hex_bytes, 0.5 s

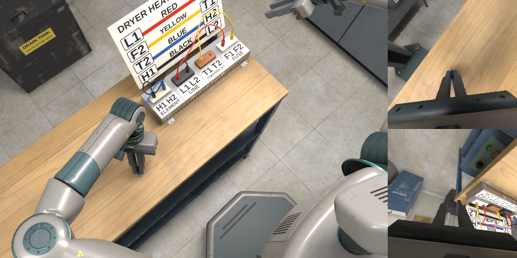R 259 874 737, -57 76 31, -49 -1 -87, 27. L -175 984 222, -3 94 -33, -99 0 11, 11. Base. Camera 1008, 0 94 34, 100 0 0

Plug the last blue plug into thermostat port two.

800800800800800800CAA7F47D570B7E87A07CCFFF800800800
